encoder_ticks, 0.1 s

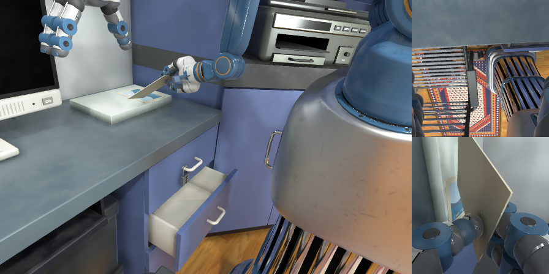R joints -23 70 -13 113 22 -68 -8, 580 -55 927, 93 -3 -36, 36 -1 93, 0, tips 0 -9 114, 15 10 120, -15 10 120. L joints -9 34 -25 94 -8 51 83, 502 271 1062, 0 0 -100, 0 -100 0, 115, tips 0 72 116, 15 -71 117, -15 -71 117. Torso joints 256. Camera 104 571 1125, 41 -79 -45, -86 -50 10
1788,2844,1895,3330,2304,1279,1953,0,0,-9,114,15,10,120,-15,10,120,1941,2430,1765,3115,1961,2634,2996,115,0,72,116,15,-71,117,-15,-71,117,256

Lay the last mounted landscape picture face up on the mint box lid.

1738,2905,1929,3154,2535,1342,1836,0,0,-6,112,15,5,117,-15,5,117,1941,2430,1765,3114,1961,2634,2996,115,0,72,116,15,-71,117,-15,-71,117,256
